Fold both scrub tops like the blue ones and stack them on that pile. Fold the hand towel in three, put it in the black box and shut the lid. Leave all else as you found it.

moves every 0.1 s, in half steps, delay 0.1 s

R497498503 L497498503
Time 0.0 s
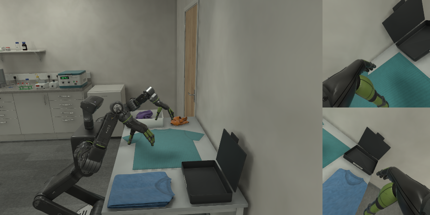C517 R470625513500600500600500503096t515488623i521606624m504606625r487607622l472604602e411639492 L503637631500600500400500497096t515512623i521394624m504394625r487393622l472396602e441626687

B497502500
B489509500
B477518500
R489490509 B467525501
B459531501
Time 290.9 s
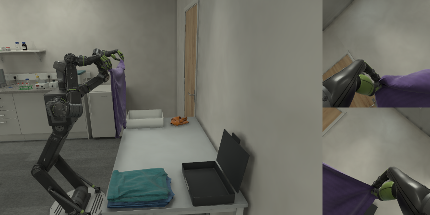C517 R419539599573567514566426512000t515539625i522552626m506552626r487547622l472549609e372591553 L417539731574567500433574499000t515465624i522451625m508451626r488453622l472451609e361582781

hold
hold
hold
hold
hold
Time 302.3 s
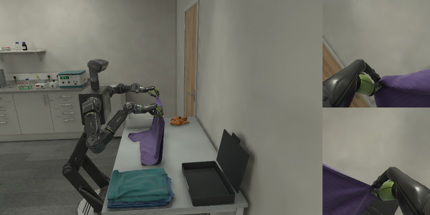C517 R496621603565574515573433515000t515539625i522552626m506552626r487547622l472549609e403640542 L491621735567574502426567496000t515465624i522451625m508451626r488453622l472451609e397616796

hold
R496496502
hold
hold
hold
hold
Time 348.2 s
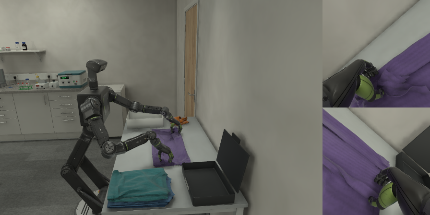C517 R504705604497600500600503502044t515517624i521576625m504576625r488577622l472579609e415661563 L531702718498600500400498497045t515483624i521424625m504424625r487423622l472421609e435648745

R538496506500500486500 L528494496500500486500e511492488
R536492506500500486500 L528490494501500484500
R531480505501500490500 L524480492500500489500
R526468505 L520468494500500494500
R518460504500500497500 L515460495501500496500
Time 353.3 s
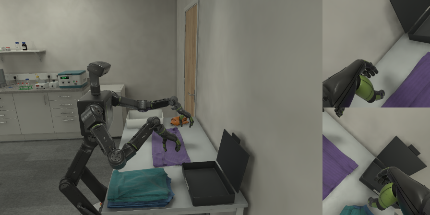C517 R510663567502600500599498516051t515514624i521580625m504580625r488581622l472583609e437649513 L546664659500600500402500521052t515486624i521420625m504420625r487419622l472418609e458635702

R452516559 L487514397500492503500
R452520559501500499500 L489520398500492503500
R453524558503500497500 L489526401499492501500
R456532558501500496500 L492532404501490501500
R458540562500500497500 L495538407501490501500
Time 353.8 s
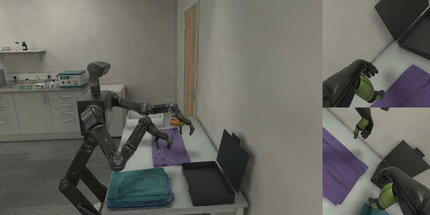C517 R498668582504600501599496516052t515514624i521580625m504580625r488581622l472583609e436656519 L543669631497600500401497513052t515487624i521420625m504420625r487419622l472417609e462637684

R459548561500500497500 L495548410501490501500e508488419
R461556559501500496500 L496558417499488501500e508476425
R469570550 L497568434500488500500e502476431
R477580542500500497500 L496574449499488499500e497484434
R484570529 L496566469499490499500e493492446
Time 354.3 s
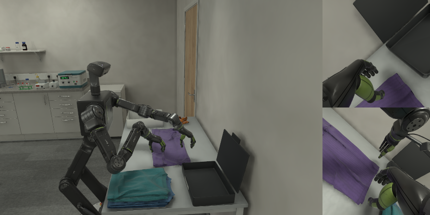C517 R488683597507600502598492516052t515514624i521580625m504580625r488581622l472583609e431666528 L542684608495600501400495503052t515487624i521420625m504420625r487419622l472417609e464633663

R488550519 L498550482499492499500e492496451
R493526510 L500526492
hold
L497498503
hold
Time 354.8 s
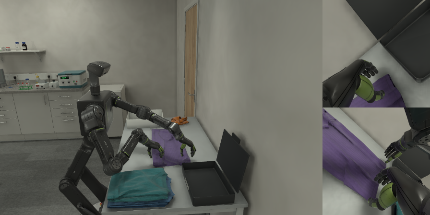C517 R486695602508600502598492516052t515514624i521580625m504580625r488581622l472583609e427670530 L542695602496600500400496497052t515487624i521420625m504420625r487419622l472417609e462632653

hold
hold
L494498503
hold
L496496504
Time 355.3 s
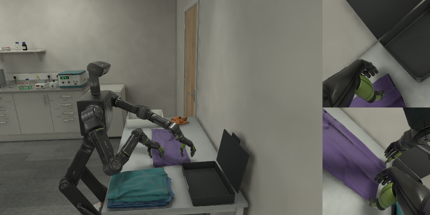C517 R486695602508600502598492516052t515514624i521580625m504580625r488581622l472583609e427670530 L542695603496600500400496497052t515487624i521420625m504420625r487419622l472417609e462632654

L497496503
hold
hold
hold
Le506484497
Le510474498
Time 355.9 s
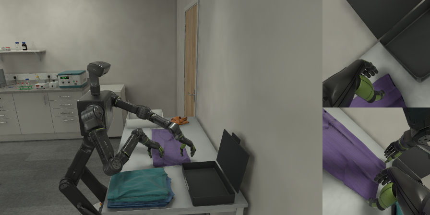C517 R486695602508600502598492516052t515514624i521580625m504580625r488581622l472583609e427670530 L542695603496600500400496497052t515487624i521420625m504420625r487419622l472417609e462632654

Le510472498
Le507476496
Le505476494
Le504476493
Le503476491
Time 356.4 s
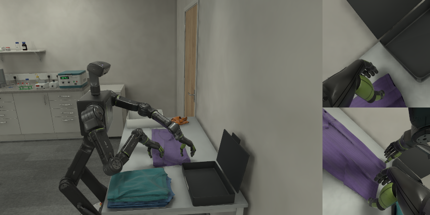C517 R486695602508600502598492516052t515514624i521580625m504580625r488581622l472583609e427670530 L542695603496600500400496497052t515487624i521420625m504420625r487419622l472417609e465625654

Le502474486
hold
Le500482486
Le500478483
R497510500 L499506501
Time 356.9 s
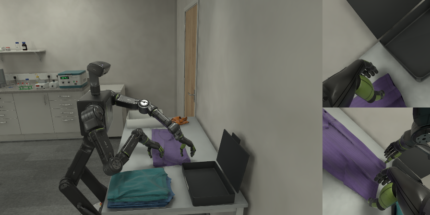C517 R486695602508600502598492516052t515514624i521580625m504580625r488581622l472583609e427670530 L542695603496600500400496497052t515487624i521420625m504420625r487419622l472417609e465619652

R499532499 L501526501
R500540500500500497500 L501534501
R499532501 L501528501
R499522501 L499522504
R497518500 L493522504500502500500
